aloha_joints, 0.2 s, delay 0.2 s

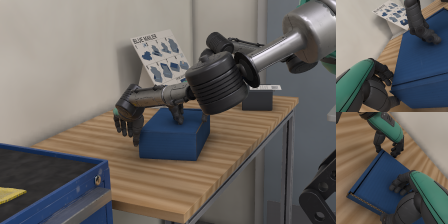R joints 51 21 -64 103 31 -85 51, 457 22 95, -12 -3 -99, 96 26 -12, 54, tips 15 12 124, 21 79 125, 4 82 125, -12 83 121, -28 84 109. L joints 59 44 -75 76 112 -27 -52, 586 123 54, 21 -27 -94, -56 75 -34, 26, tips 16 -26 124, 21 -67 125, 4 -67 125, -13 -68 122, -28 -70 109. Torso joints 350. Base. Camera -140 1225 484, 47 -84 -26, -88 -48 -3
[1.021, 0.769, -1.308, 1.323, 1.951, -0.480, -0.905, 0.27, 0.016, -0.026, 0.124, 0.021, -0.067, 0.125, 0.004, -0.067, 0.125, -0.013, -0.068, 0.122, -0.028, -0.070, 0.109, 0.892, 0.373, -1.121, 1.790, 0.537, -1.488, 0.888, 0.56, 0.015, 0.012, 0.124, 0.021, 0.079, 0.125, 0.004, 0.082, 0.125, -0.012, 0.083, 0.121, -0.028, 0.084, 0.109, 0.350, 0.000, 0.000, 0.000]

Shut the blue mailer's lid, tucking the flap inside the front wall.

[1.067, 0.826, -1.279, 1.352, 1.956, -0.557, -0.874, 0.26, 0.016, -0.027, 0.125, 0.021, -0.067, 0.126, 0.004, -0.067, 0.125, -0.013, -0.068, 0.122, -0.028, -0.070, 0.109, 0.899, 0.447, -1.068, 1.854, 0.575, -1.480, 0.840, 0.27, 0.015, 0.027, 0.124, 0.021, 0.065, 0.125, 0.004, 0.067, 0.125, -0.012, 0.067, 0.121, -0.028, 0.070, 0.109, 0.349, 0.000, 0.000, 0.000]
